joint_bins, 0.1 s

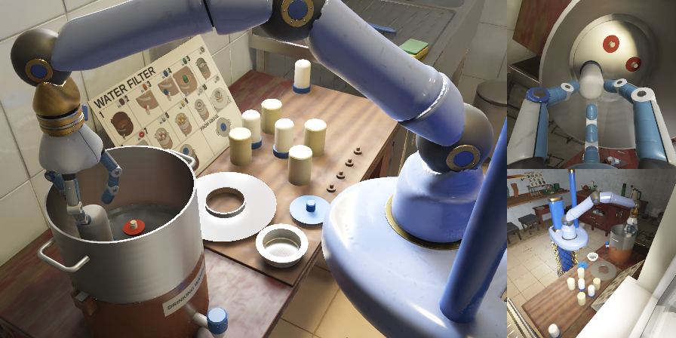R joints -40 45 15 61 -11 75 -145, 449 432 280, 0 0 -100, -95 -32 0, 42, tips 0 -29 147, 26 15 147, -25 15 147. Torso joints 585. Base. Camera -144 671 805, 54 -57 -62, -73 -68 -1

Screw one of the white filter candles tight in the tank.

129 128 129 130 127 127 124 55 128 125 127 130 129 127 126 129 127 128 128 128 128
